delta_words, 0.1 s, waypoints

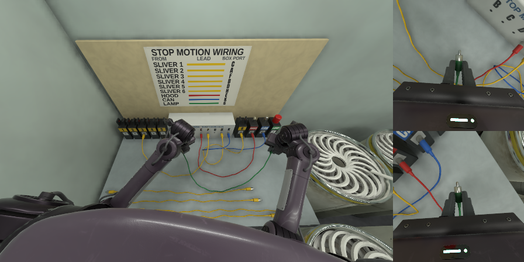R 382 583 329, 15 97 21, 83 -1 -55, 13. L -78 556 320, -15 97 22, 83 0 56, 13. Base. Head 10 52. Camera 680, 0 79 61, 100 0 0

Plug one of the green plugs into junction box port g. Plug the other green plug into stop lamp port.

R right 29 down 5 away 22 ccw 5 close 13 L right 57 down 3 away 24 cw 7 close 13 B500500501 E499500
